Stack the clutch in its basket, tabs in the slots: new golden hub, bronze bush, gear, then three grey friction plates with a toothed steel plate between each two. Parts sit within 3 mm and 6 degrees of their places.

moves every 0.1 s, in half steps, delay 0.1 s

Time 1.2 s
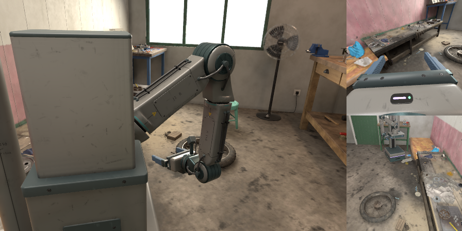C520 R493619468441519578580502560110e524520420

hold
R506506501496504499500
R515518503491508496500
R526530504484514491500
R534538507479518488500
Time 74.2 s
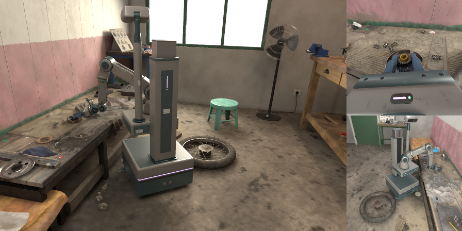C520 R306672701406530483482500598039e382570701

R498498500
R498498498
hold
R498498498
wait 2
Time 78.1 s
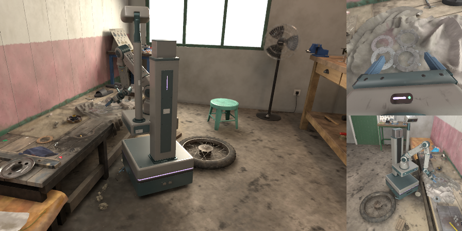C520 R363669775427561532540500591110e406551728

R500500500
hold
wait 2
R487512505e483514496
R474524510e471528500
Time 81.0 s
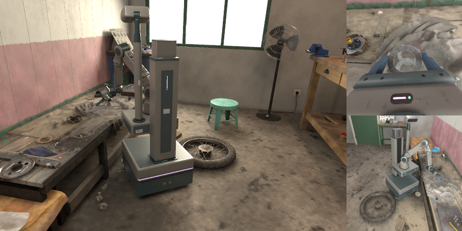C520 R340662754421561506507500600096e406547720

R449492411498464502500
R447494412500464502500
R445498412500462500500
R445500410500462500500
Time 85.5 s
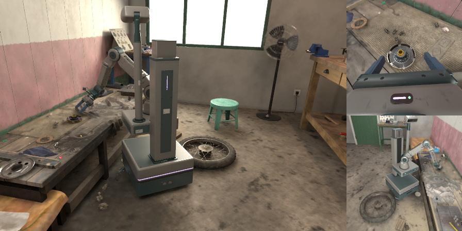C520 R315661711432561459448499585110e397552712

R562504591500536500500e525484521
R562508593500536500500e521490520
R564512590500534500500e517494521
R567516587500534498500e511500522
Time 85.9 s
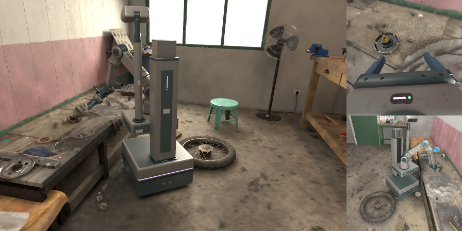C520 R328662731424561478472499596110e403548717

R569522585500536498500
R569526577500534500500
R565530571500532500500
R554524555500526500500
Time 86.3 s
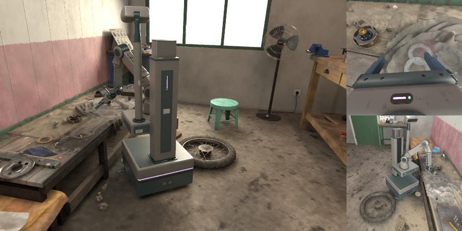C520 R343666749421561498497500600110e405549722

R539518538500518500500
R520510518
R506504507
hold
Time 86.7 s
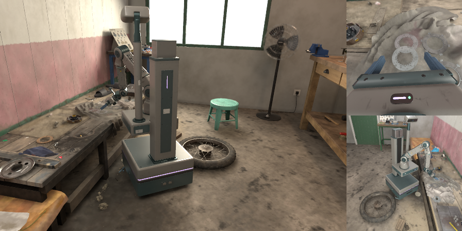C520 R352671758421561508511500599110e404551726

R500500500
R498502500
R486512501500502500500
R474524502
R469534501500502500500
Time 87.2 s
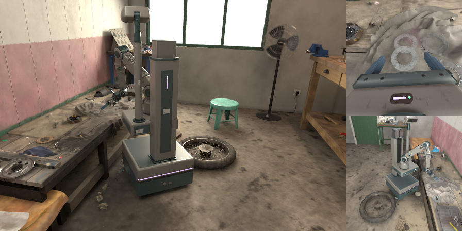C520 R350672758421561509511500599110e403553726

R474538502
R484534500
R494526501502500500500
R500514500
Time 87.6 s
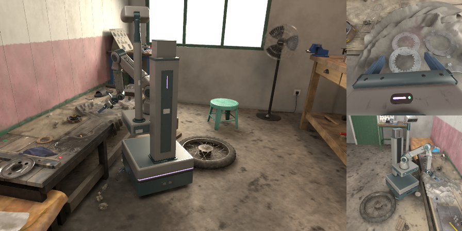C520 R345679758421561509512500599110e398559728

hold
R500502500
R500502500500500500476
hold
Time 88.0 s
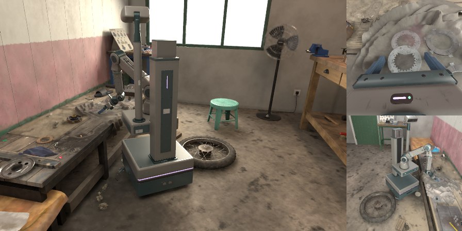C520 R345681758421561510512500599110e396561728

hold
hold
hold
hold
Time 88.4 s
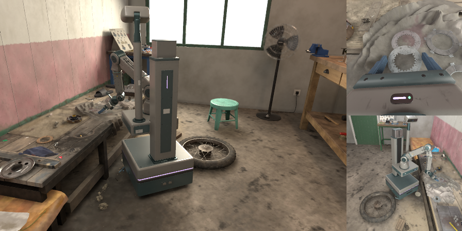C520 R345681758421561510512500599097e396561728

hold
hold
hold
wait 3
R500478500
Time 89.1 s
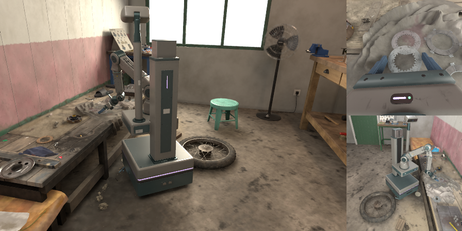C520 R345681758421561510512500599097e396561728

R495452495
R482432475500496498500
R469432454500492498500
R456446432500488500500
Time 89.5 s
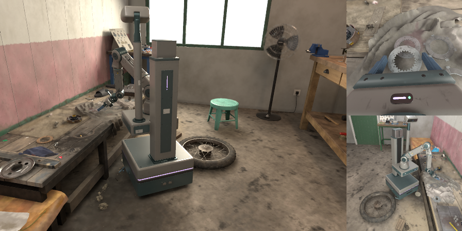C520 R343673756422562509511500599097e401554724

R446464418500486500500e505474448
R443476412500484498500e497484449
R443482410500484498500
R443488410500486500500
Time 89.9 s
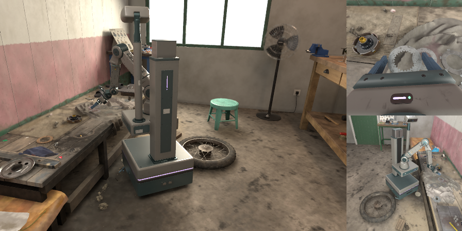C520 R333664740422562501502500600097e403547714

R442492409500486500500
R442494409500486500500
R443500410500486498500
R445506412500486498500
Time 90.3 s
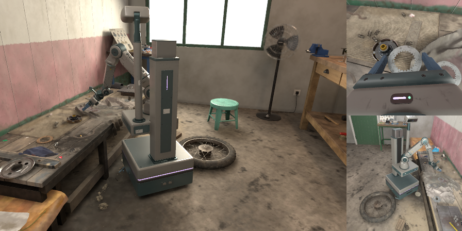C520 R321662720422563493491500600097e401547705

R449512421500488500500
R464518441500492500500
R477522464500496500500
R491516486
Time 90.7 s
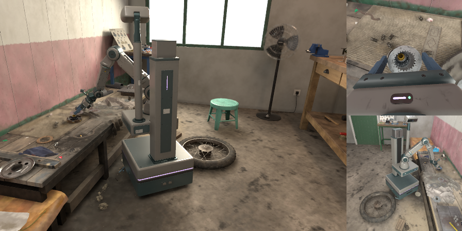C520 R310664704424563487483500598097e396550699

R497506497
hold
hold
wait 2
R489508498
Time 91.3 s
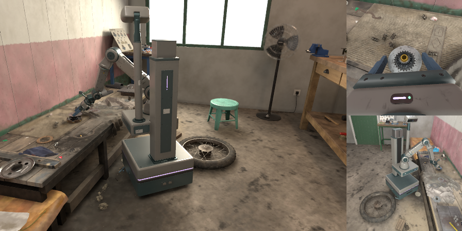C520 R309666702424563486482500598097e394552698

R478518495
R483530496
R494532499
R500520502
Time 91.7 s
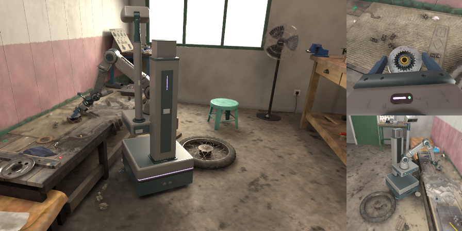C520 R306670701424564486482500598097e391556697

hold
hold
R500500500
hold
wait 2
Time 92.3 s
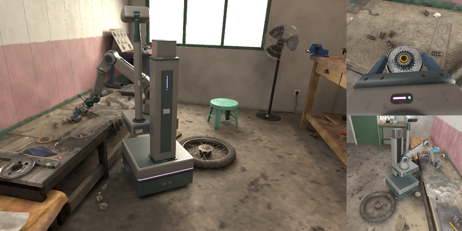C520 R306673701424563486482500598097e389558697

hold
R500502500
R500506500
R500508500
R500506500
R502504500498500500500
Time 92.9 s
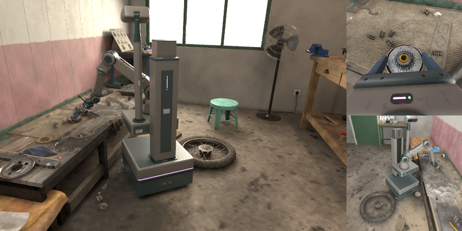C520 R306674701424563486482500598097e389559697

R500500500500500500500
hold
hold
hold
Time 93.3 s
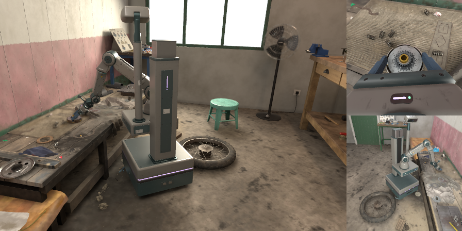C520 R306674701424563486482500598097e389559697

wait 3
R502498500
R502496500
hold
R500502500
R500504500
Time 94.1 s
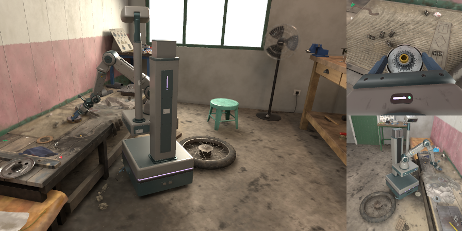C520 R306673701424563486482500598097e389558697

R500504500
hold
hold
hold
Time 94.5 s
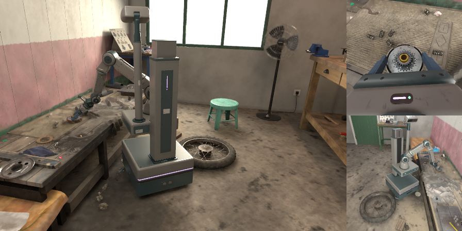C520 R306674701424563486482500598097e388559697

R500500500498500500513
hold
hold
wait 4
R504476501
